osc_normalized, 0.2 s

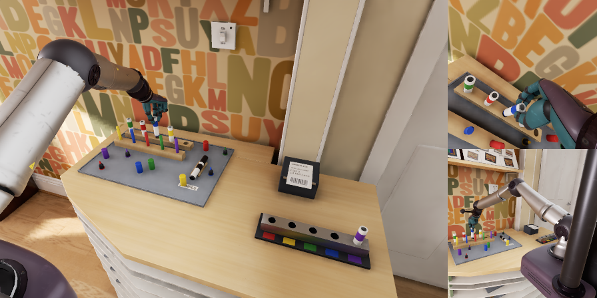R 795 155 115, 0 0 -100, 100 1 0, 12, tips 15 31 124, 24 58 125, 6 56 125, -10 41 63, -21 39 58. Base. Camera 18 -400 643, 76 26 -59, 32 -95 0

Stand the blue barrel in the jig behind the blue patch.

[-0.034, -0.091, 0.228, -0.001, 0.000, -0.029, 1.00, 0.002, 0.006, -0.001, -0.001, -0.013, -0.003, -0.004, -0.013, -0.005, 0.000, 0.000, -0.013, 0.006, 0.000, -0.009, 0.000, 0.000, 0.000]
